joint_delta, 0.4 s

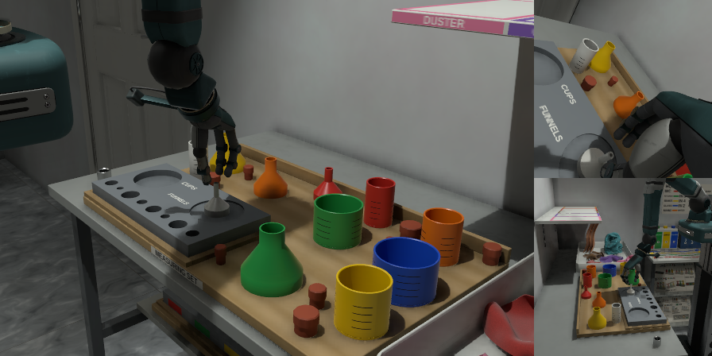R joints -21 52 127 -36 0, 474 175 121, 0 0 -100, 93 36 0, 33, tips 15 23 124, 22 71 126, 4 71 125. Torso joints 842. Base. Camera -62 -587 477, 61 71 -37, 76 -65 1

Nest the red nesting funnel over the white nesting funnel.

R502496499504499501t500500500i500500499m500500500 B500500500
